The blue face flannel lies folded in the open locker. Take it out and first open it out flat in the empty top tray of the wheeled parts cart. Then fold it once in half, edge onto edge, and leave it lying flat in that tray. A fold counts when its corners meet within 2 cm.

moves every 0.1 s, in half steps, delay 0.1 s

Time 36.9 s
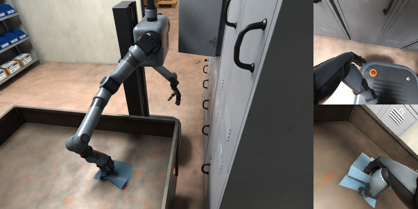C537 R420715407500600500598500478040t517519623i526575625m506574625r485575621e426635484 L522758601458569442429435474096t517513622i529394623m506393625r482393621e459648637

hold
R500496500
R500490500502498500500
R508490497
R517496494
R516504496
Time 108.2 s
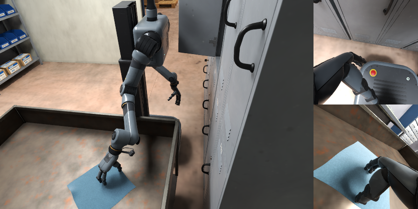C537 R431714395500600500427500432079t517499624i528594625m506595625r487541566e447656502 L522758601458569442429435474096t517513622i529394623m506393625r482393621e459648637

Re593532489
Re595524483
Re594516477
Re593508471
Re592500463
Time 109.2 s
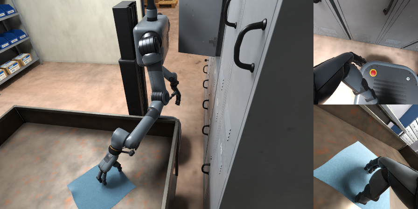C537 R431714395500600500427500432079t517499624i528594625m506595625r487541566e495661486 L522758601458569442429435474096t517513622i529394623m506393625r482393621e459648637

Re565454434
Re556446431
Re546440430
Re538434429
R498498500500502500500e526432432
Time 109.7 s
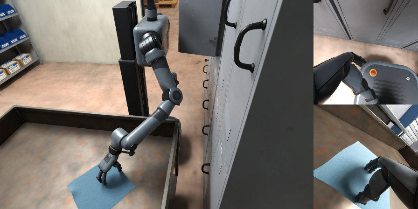C537 R431714395500600500427500431079t517499624i528594625m506595625r487541566e514645465 L522758601458569442429435474096t517513622i529394623m506393625r482393621e459648637

R500500500e515452454
Re506480481
hold
hold
hold
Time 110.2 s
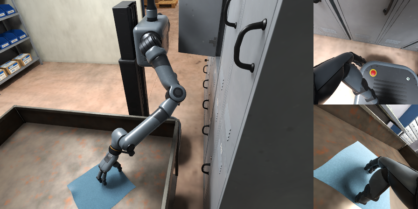C537 R431714395500600500427500432079t517499624i528594625m506595625r487541566e516638459 L522758601458569442429435474096t517513622i529394623m506393625r482393621e459648637

Rt500503500i500497500m500497500
R502502502498500502500t500507501e501508512
R504504503t500501500i500501500m500499500e502514518
R502506504t500504500i500498500m500498500e500516516
R500508502t501515500i499492501m500492500r500500498e496516515
R500500500t500499500i500499500m500499500r500500501e500500500
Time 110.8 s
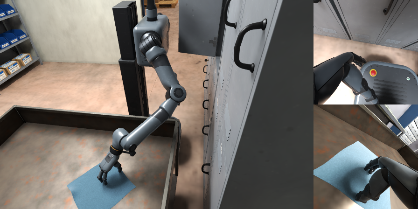C537 R431715395499600499427499432073t517503624i528593625m506592625r487541566e516641461 L522758601458569442429435474096t517513622i529394623m506393625r482393621e459648637

Rr500500501
Rt500492499m500504500
hold
hold
hold
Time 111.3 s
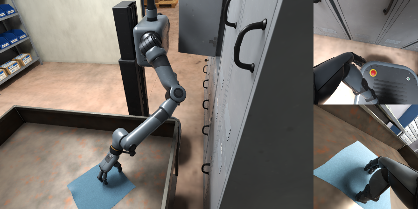C537 R431715395499600499427499432073t517502624i528591625m506591625r487541567e516641461 L522758601458569442429435474096t517513622i529394623m506393625r482393621e459648637

Rt500501500
R500502500
R500506500
R500508500
hold
R500510500
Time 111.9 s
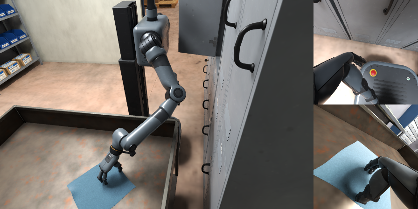C537 R431715395499600499427499432074t517501623i528592625m506591625r487541567e515641461 L522758601458569442429435474096t517513622i529394623m506393625r482393621e459648637

hold
Rt500502501
hold
Rt500503501
R502508502500498500500m500501500
R502508502502498498500t500502500m500499500
R504508503t500504500i500496500m500497500
R509508509m500495500
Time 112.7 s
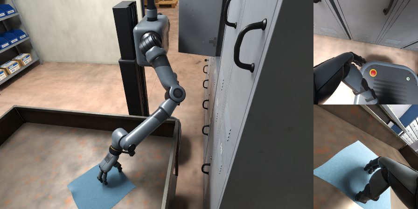C537 R431715395500600500427500432073t517502624i528591625m506591624r487541567e515641461 L522758601458569442429435474096t517513622i529394623m506393625r482393621e459648637

R516508514t500504500i500496500
R518510514t500504500i500496500m500495501
R516510514t500504500i500496500m500495500
R516510514t500505500i500495500m500494500
R518510514i500496500
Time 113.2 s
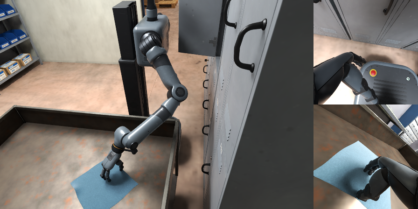C537 R434715398500600500427500432059t517510624i527585625m506585624r487541567e518641463 L522758601458569442429435474096t517513622i529394623m506393625r482393621e459648637

R518510514t500504500i500495500m500494500
R518510514t500504500i500495500m500490500
R518510512t500504500i499494500m500494500
R518510512t500508500i499494500m500495500
R518510514t500504500i499494500m500494500
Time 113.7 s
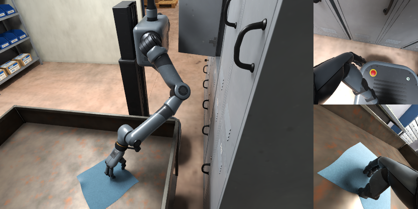C537 R438715401500600500427500432043t517517623i526577625m506577625r487541567e522640466 L522758601458569442429435474096t517513622i529394623m506393625r482393621e459648637

R518510514t500507500i499494500m500489500
R516510514t500503501i499493500m500494500
R516510514t500507501i499494500m500495500
R516510514t500502501i499494500m500494500
R513510510t500502500i499494500
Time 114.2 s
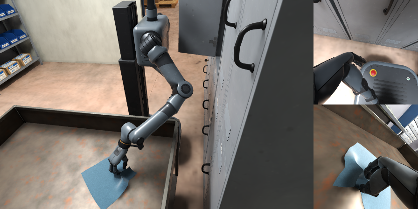C537 R441715405500600500427500432023t517529623i525568625m506568625r487541567e526640469 L522758601458569442429435474096t517513622i529394623m506393625r482393621e459648637

Ri500498500m500499500
Rt501515496i499492498m500493497r500500498
R504510502t503527490i499486495m500487494r500500497
Rt503529488i499485494m500486494
Rt502517493i499491497m500492497r500500497
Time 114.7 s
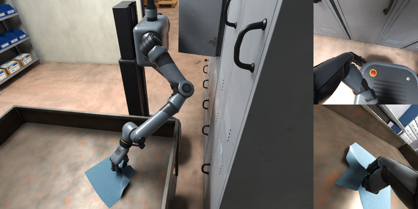C537 R442716406500600500427500432001t518541620i525558623m506559622r487541565e527639470 L522758601458569442429435474096t517513622i529394623m506393625r482393621e459648637

Rt501511496i499493498m500494499r500500497
Rt501507498i500495499m500496499r500500497
Rt501506498m500496499r500500497
Rt500505498r500500497
Rt500504499i500496499m500497499
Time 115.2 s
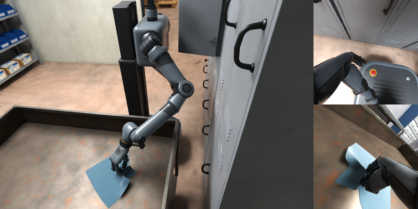C537 R442715406500600500427500432001t518541621i525558623m506558623r487541560e527639470 L522758601458569442429435474096t517513622i529394623m506393625r482393621e459648637

Rr500501498
R502506502t500503500m500498500r500501498
Ri500497500
Rr500501499
Rm500497499
Rt500504499i500496499
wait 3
R500500498507504493500e491504495
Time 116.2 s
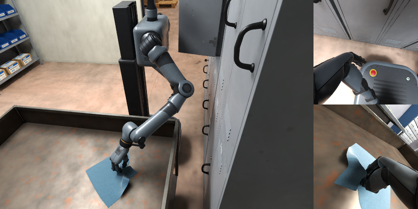C537 R442715406500600500427500432001t517540622i524557624m506558624r486542557e527639470 L522758601458569442429435474096t517513622i529394623m506393625r482393621e459648637

R495494495512506486500e479510490
R489488489518506482500m500497499e463512480
R484482488521506477500e452512469
R482482486521504473500e441512465
R482486484523500473500e431512466
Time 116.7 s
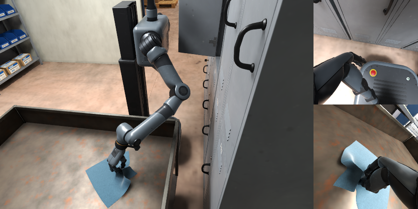C537 R441713404513598512425518436001t517540622i524557624m506557623r486542557e520642466 L522758601458569442429435474096t517513622i529394623m506393625r482393621e459648637

R482490484523500473500e424510467
R480494484523500471500e418506468
R478498483521500471500e410502469
R478500481521500473500e408498471
R482500484518500480500i500496499e423494477
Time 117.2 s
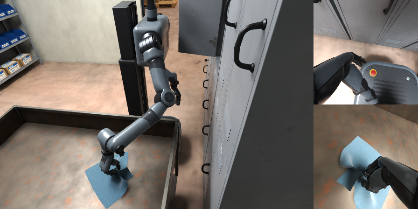C537 R437711401537587532433549444001t517540622i524557624m506557623r486542557e499644457 L522758601458569442429435474096t517513622i529394623m506393625r482393621e459648637

R487500490512500484500e444492485
R493500495505500491500e469494494
Rt501506498m500497499
hold
hold
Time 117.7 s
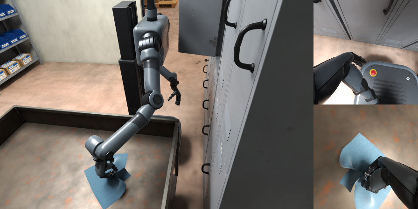C537 R434710399547578540440562449001t517539623i524556624m506557623r486542557e486642453 L522757601458569442429435474096t517513622i529394623m506393625r482393621e459648637

hold
hold
R505500505495500507500e516516516
R509498509490500513500e536530534
R518498512482498520500e556534544
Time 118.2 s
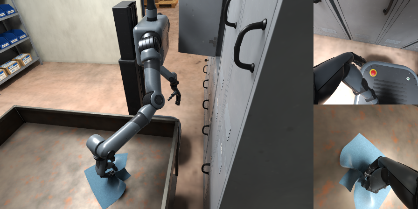C537 R434711399544581538438559448001t517539623i524556624m506557623r486542557e488644455 L522757601458569442429435474096t517513622i529394623m506393625r482393621e459648637

R520498514477498525500
R522500517477498527500
R520502520477498527500
R520504518477498527500
R522506517477500527500
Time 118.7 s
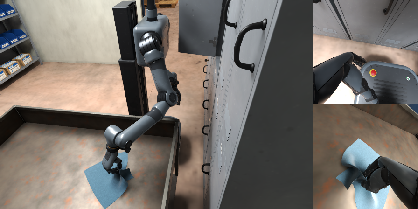C537 R439711403520596518428527436001t517539623i524557624m506557623r486542557e508652473 L522758601458569442429435474096t517513622i529394623m506393625r482393621e459648637

R522508519475500527500e562502563
R520508518477500527500e555498558
R516512512484500520500
R509516509491500511500
R502512504
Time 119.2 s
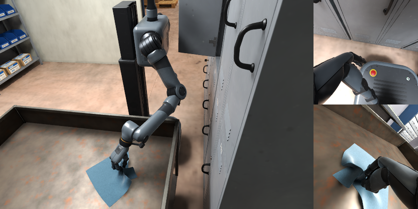C537 R443713406501600502425502434001t517539622i524557624m506557623r486542557e519653485 L522758601458569442429435474096t517513622i529394623m506393625r482393621e459648637

R500506500498500500500
R500502500
hold
hold
hold
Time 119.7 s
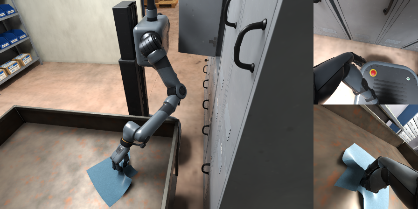C537 R443714406501600500425500434001t517539622i524557625m506557623r486542557e519653487 L522758601458569442429435474096t517513622i529394623m506393625r482393621e459648637

hold
hold
R500502500
R500506500
R500508500
R500510500
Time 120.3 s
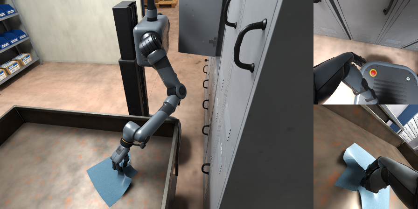C537 R443715406501600500425501434001t517539622i524557625m506557623r486542557e519653487 L522758601458569442429435474096t517513622i529394623m506393625r482393621e459648637

R500510500
R500500500
hold
hold
hold
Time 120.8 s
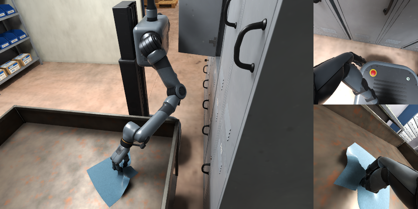C537 R443715406501600500425501434001t517539622i524557624m506557623r486542557e519653487 L522758601458569442429435474096t517513622i529394623m506393625r482393621e459648637

hold
hold
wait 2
R500500500502502502500t500502499i500499499m500499500r500499503
Rt500496501i500502500m500502501r500500506
Rt499494501i500503500m500503501r500498509
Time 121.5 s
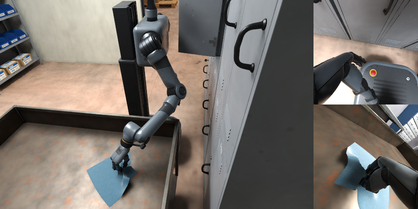C537 R443715406500600501425501434001t517539622i524557624m506557624r487542558e519653487 L522758601458569442429435474096t517513622i529394623m506393625r482393621e459648637

R502502502t499491501i501506500m500506501
R504504503t500489501i501508501m500508501r500499504
R507506507t500492500i500504500m500504500
R509508509t500488500i501507500m500507500
R511508509t500492501i500504500m500504500
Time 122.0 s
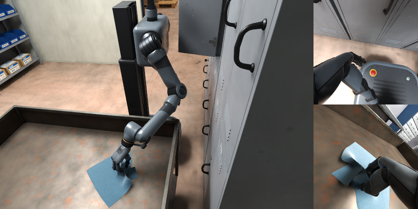C537 R444715407500600501425500434019t517529623i525564624m506564625r487540567e520653487 L522758601458569442429435474096t517513622i529394623m506393625r482393621e459648637

R511508509t500487500i501510500m500510500
R511508509t500491500i501507500m500506500
R511508509t500486500i501511500m500511500
R511508509t500490500m500507500
R511508509t500487500i501512500m500512500
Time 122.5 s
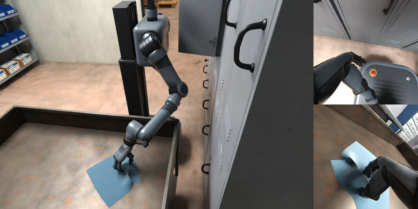C537 R446715409500600501425500434045t517515623i526577624m506576624r487540567e522652490 L522758601458569442429435474096t517513622i529394623m506393625r482393621e459648637

R511508507
R511508507t500488499i501512499m500513499
R509510509
R511510509t501485499i501512499m500515499
R511508509t501482498i501510500m500517499
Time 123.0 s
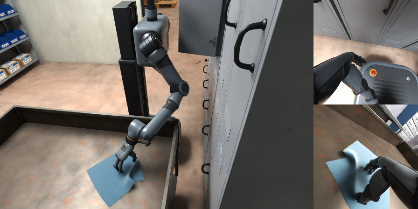C537 R448715411500600501425500434072t517503622i528592624m506591623r487540567e524652492 L522758601458569442429435474096t517513622i529394623m506393625r482393621e459648637

Rt501484498i500504501m500516499
Ri500498501
Rt500505502m500505501
R500506500t499510503i499495501m500501501
Ri499495501m500499501
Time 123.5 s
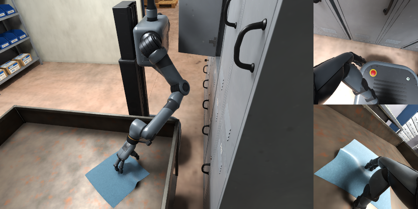C537 R450716412499600500425500434096t517489622i528599624m506606623r487540567e525652493 L522758601458569442429435474096t517513622i529394623m506393625r482393621e459648637

Rt500505501i499495501m500497501
Rt500503500m500495501
Rt500507501i499494501m500495502
Rt500516502i499490502m500490502r500500497
Rt501522501i499488501m500487501
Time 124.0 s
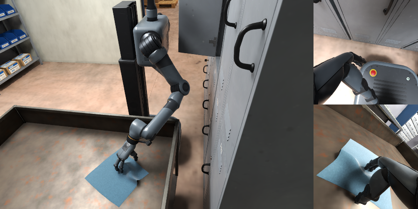C537 R449715412499600500425499434083t517499624i528595625m506603624r487540566e525652493 L522758601457569442429435474096t517513622i529394623m506393625r482393621e459648637

Rt501515501i500493501m500490501r500500497
Rt501507500i500497500m500496500r500500497
Rt500502499i500498499m500498500r500500497
Rt500500499i500499499m500499500
R500504500t500499500i500501500m500501500
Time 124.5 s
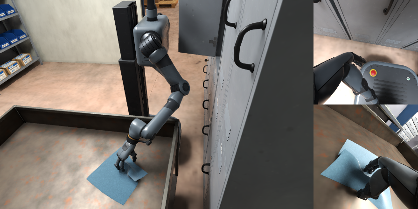C537 R450715412500600501425500434063t517510624i527586625m506592625r487540561e525652493 L522758601457569442429435474096t517513622i529394623m506393625r482393621e459648637

R500494500t500496499i500502499m500499500r500500506
R494480499500498498500m500496500
R488468501500494498500t500501500i500501500m500498500
R485472508500490500500t501516499i499493500m500492499r500500499
R485484512500488500500t500503500i500495500m500497500r500500501
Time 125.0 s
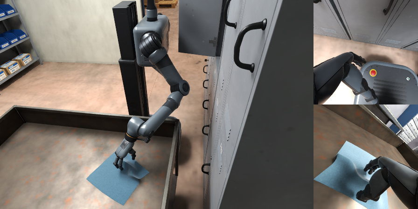C537 R448710413500600501427501431060t517511624i527587625m506589624r487540566e524652494 L522758601458569442429435474096t517513622i529394623m506393625r482393621e459648637

R489494509500492498500t500503500i500495500m500493500r500500501
Rt500499500i500495500r500500501
Rm500495500
Rt500499500i500499500m500498500
Rt501515498i499493499m500492499r500500498
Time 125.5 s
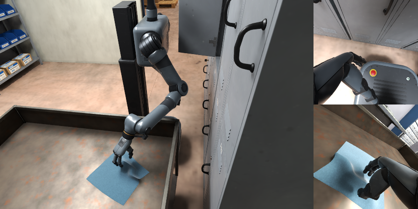C537 R446709414501600501430501429049t517515624i526579625m506581624r487540567e523653495 L522758601458569442429435474096t517513622i529394623m506393625r482393621e459648637

Rt500501500i500499500m500497500r500500499
Rt500499500m500500501r500500501
R504502503i500502501m500501501r500500501
R509504507t500499500i500499500m500499500
R514508512498500502500t500503500e516492512
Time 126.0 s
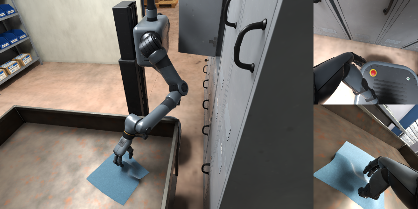C537 R447710414501600501430501429045t517516623i526578625m506578625r487540567e523653495 L522758601458569442429435474096t517513622i529394623m506393625r482393621e459648637

R518514514t500501500e522488512
R515518510498500502500m500499500e519488504
R507518505m500499500e513490494
R500514500e505494491
hold
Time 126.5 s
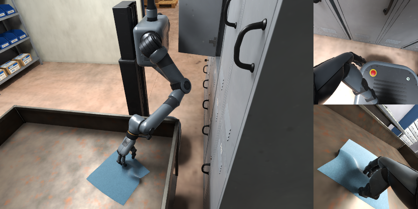C537 R450713417500600499430499429042t517518623i526576624m506576625r487540567e527651496 L522758601458569442429435474096t517513622i529394623m506393625r482393621e459648637

hold
hold
R500500500
R500504500
R500508502
R502508502
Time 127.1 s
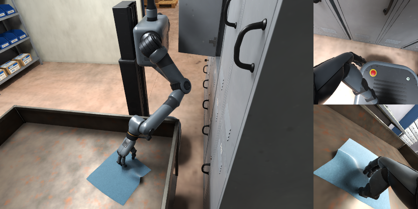C537 R450715417500600499430499429042t517518623i526576624m506576625r487540567e527650496 L522758601458569442429435474096t517513622i529394623m506393625r482393621e459648637

R502508500
R500500500
hold
hold
hold
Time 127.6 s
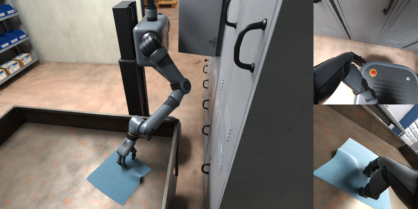C537 R450715417500600500430499429042t517518623i526576624m506576625r487540567e527651496 L522758601458569442429435474096t517513622i529394623m506393625r482393621e459648637

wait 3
R502502500
R502506500
R500508500
hold
Rt500500501
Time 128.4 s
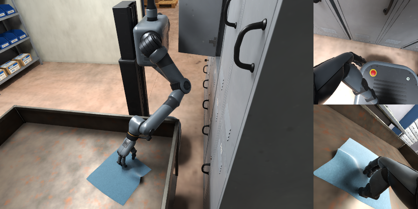C537 R450715417500600499430499429042t517518623i526576624m506576625r487540567e527651496 L522758601458569442429435474096t517513622i529394623m506393625r482393621e459648637

hold
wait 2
R502500504500498500500
R507492507502494500500t501500500
R509494509502490500500e505498511
R507502511502490500500e505498507
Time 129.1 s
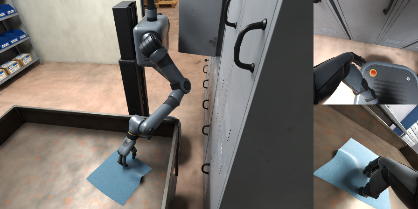C537 R451714418500600501432501427042t517518624i526576624m506576625r487540567e527651497 L522758601458569442429435474096t517513622i529394623m506393625r482393621e459648637

R505504507500494500500t500500499e503498506
Re502498502
R500500500
hold
hold
R500504500
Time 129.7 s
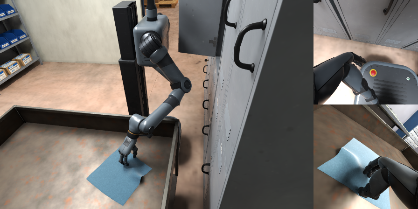C537 R452715419500600501435501424042t517518623i526576624m506576625r487540567e528650498 L522758601458569442429435474096t517513622i529394623m506393625r482393621e459648637

R500508500
R500510500500500498500
R500500500500500500500
hold
hold
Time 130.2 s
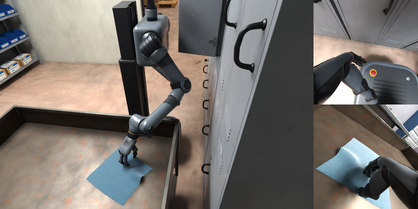C537 R452715419500600501435501424042t517518623i526576624m506576624r487540567e527650498 L522758601458569442429435474096t517513622i529394623m506393625r482393621e459648637

hold
hold
Rt499500501
R500502500500500498500
hold
R500506502
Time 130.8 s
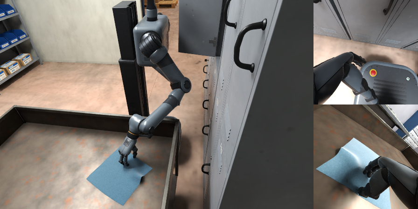C537 R452715419501600501435501424041t517518624i526576624m506576624r487540567e527650498 L522758601458569442429435474096t517513622i529394623m506393625r482393621e459648637

hold
hold
R500506500t500499500
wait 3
R500506500502500500500
R500508502t500502499i500497500m500497500
R502508504t501509499r500500499
R505508507t502522496i499491499m500491498r500500497
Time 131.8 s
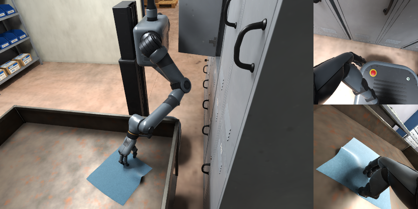C537 R452715419501600501435502424041t517518624i526575624m506575624r487540567e527650498 L522758601458569442429435474096t517513622i529394623m506393625r482393621e459648637

R507508507t503533490i499485497m500485495
R507508507t503532487i498481495m500483494r500500497
R507506507t502521490i499485496m500487496r500500497
R505504505t497479508i501508503m500508505r500500499
R505504507t498479509i501508503m500509505r500500504
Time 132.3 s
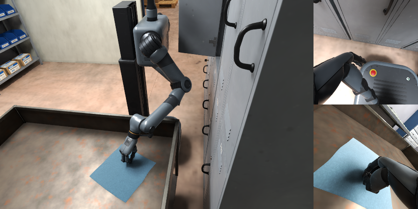C537 R453716420501600501435501424000t519551614i525560622m506556619r487540562e528650500 L522758601458569442429435474096t517513622i529394623m506393625r482393621e459648637

R507506507t499491505i500502501m500503502r500500503
R505510505t500494503i500502502m500499502r500500503
R505510505i500500501
Ri500499501m500500501
Rt500507499i500498500m500497499
